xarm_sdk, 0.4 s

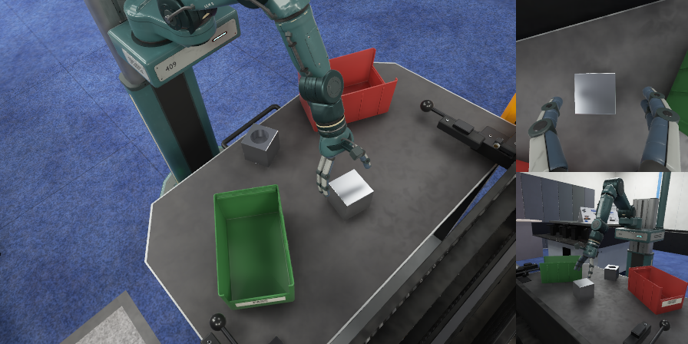R 618 84 125, 41 -5 -91, -19 -98 -3, 105, tips 0 -60 122, 10 59 123, -10 59 123. Camera 887 -307 836, -49 30 -82, 66 75 -11
arm.set_servo_cartesian([618.4, 84.5, 124.5, -178.2, -24.6, -11.8])
arm.set_gripper_position(844)
arm.move_thumb(0.0, -60.4, 122.1)
arm.move_index(9.7, 59.2, 123.1)
arm.move_middle(-9.7, 59.2, 123.1)

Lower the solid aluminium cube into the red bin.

arm.set_servo_cartesian([602.2, 104.6, 111.3, -180.1, -23.6, -13.5])
arm.set_gripper_position(850)
arm.move_thumb(0.0, -60.8, 122.3)
arm.move_index(9.7, 59.4, 123.9)
arm.move_middle(-9.7, 59.4, 123.9)
